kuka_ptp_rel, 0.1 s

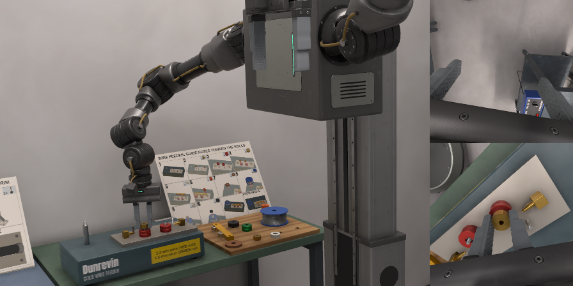R joints 55 58 -94 103 -60 -24 -120, 379 -401 894, 0 0 -100, 93 -37 0, 23. L joints -13 136 17 108 -72 41 127, 411 481 1386, 0 0 -100, 0 100 0, 110. Torso joints 937. Base. Camera 848 1226 1417, -40 -90 -17, -91 41 -5

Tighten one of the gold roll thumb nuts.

R: PTP_REL {A1 -1.06, A2 0.01, A3 1.64, A4 -0.09, A5 -0.70, A6 -0.29, A7 11.98}
R: GRIP(0.1)
L: PTP_REL {A1 -0.05, A2 0.01, A3 -0.01, A4 -0.05, A5 0.01, A6 0.00, A7 -0.03}
